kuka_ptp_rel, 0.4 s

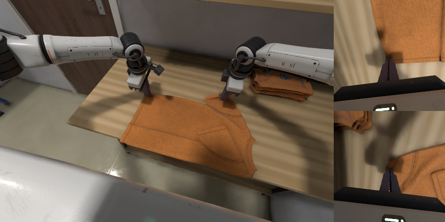R joints 90 17 -110 65 -91 65 -37, 614 -125 805, 19 -2 -98, -98 5 -20, 3. L joints 83 41 -97 89 -104 71 -41, 551 215 804, 19 -1 -98, -98 5 -19, 2. Torso joints 331. Base. Head 14 54. Camera 140 18 1290, 56 14 -81, 25 -97 0

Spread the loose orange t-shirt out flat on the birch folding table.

R: PTP_REL {A1 1.64, A2 2.26, A3 -3.16, A4 7.78, A5 -10.96, A6 -6.75, A7 10.80}
R: GRIP(0.0)
L: PTP_REL {A1 -1.13, A2 3.18, A3 -0.67, A4 5.82, A5 -10.98, A6 -6.50, A7 6.73}
L: GRIP(0.0)
